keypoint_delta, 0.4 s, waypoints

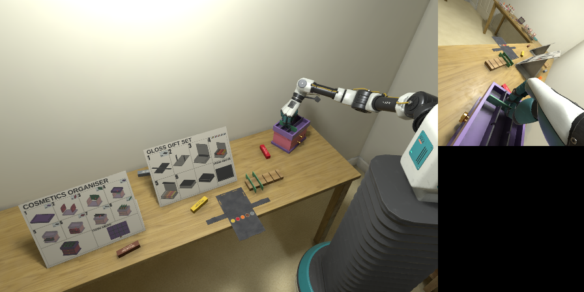R 371 1042 1248, -3 100 -3, -71 -5 -70, 0, tips 14 39 124, 23 52 125, 6 52 125, -10 43 55, -22 42 51. Base. Camera 1981, -1 69 72, 100 2 0

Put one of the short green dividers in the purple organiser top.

R500505500t502516493i498491496m500492496r500500500l501499500 B500500500
